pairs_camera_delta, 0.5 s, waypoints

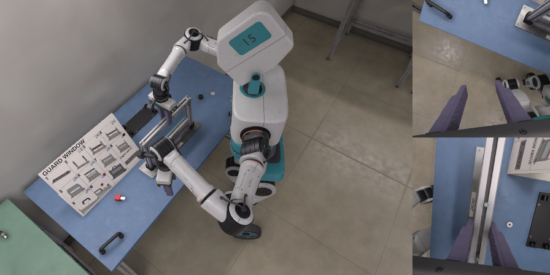R -195 -82 1433, 1 57 82, -81 -47 34, 30. L -134 182 1111, 1 57 82, 9 -82 57, 56. Base. Camera 2116, -1 -57 -82

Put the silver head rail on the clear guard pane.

R: position x=+0 y=+3 z=+5 rotation rx=+0.0 ry=-0.6 rz=-0.3 grip=-30 | L: position x=+1 y=+0 z=+0 rotation rx=-0.1 ry=+0.1 rz=+0.2 | base forward=+0 left=+0 turn_left=+0.0
